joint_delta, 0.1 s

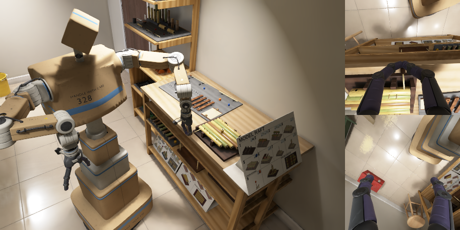R joints 102 41 -103 123 -83 5 61, 316 -276 143, -4 -4 -100, -35 94 -3, 126, tips 0 -74 146, 0 74 147. L joints 96 35 -117 81 -69 3 121, 444 350 71, 2 9 -100, -96 26 0, 0, tips 0 5 145, 0 -5 146. Torso joints 529. Base. Camera 1100 -493 1010, -54 59 -60, 73 68 1

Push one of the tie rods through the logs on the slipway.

Rt500500500i500500500 L492498499495506496498500t500472481i500540469 B500500500
